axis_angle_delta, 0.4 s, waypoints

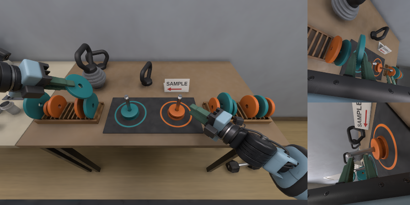R 488 -151 875, 77 62 -16, -9 -14 -99, 24. L 514 285 978, 58 -42 -70, 9 -82 57, 13. Base. Head 0 50. Camera 209 0 1252, 64 0 -77, 0 -100 0

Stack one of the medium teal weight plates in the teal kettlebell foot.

right position: 0.1 -3.1 2.5; rotation: -0.93 0.33 0.17 23.7
left position: -0.5 -6.3 -0.6; rotation: -0.95 -0.22 0.20 21.4; gripper: 0.0
base: 0.0 0.0 0.0
